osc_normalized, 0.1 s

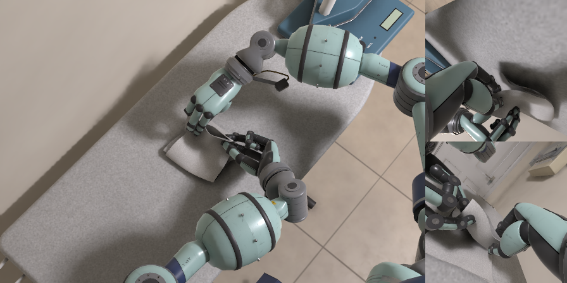R 580 -200 918, 15 47 -87, 2 88 48, 0, tips 15 34 126, 23 49 125, 8 49 127, -10 43 56. L 505 -213 932, 98 13 -16, -1 79 62, 0, tips 19 -44 122, 25 -58 126, 5 -51 123, -10 -43 56. Camera 203 273 2266, 23 -32 -92, -76 -65 4

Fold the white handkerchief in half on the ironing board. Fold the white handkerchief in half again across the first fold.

[0.003, -0.021, -0.003, 0.000, 0.000, 0.000, 1.00, 0.000, 0.000, 0.000, 0.000, 0.000, 0.000, 0.000, 0.000, 0.000, 0.000, 0.000, 0.000, 0.002, 0.001, 0.001, 0.000, 0.000, 0.000, 1.00, 0.000, 0.000, 0.000, 0.000, 0.000, 0.000, 0.000, 0.000, 0.000, 0.000, 0.000, 0.000]
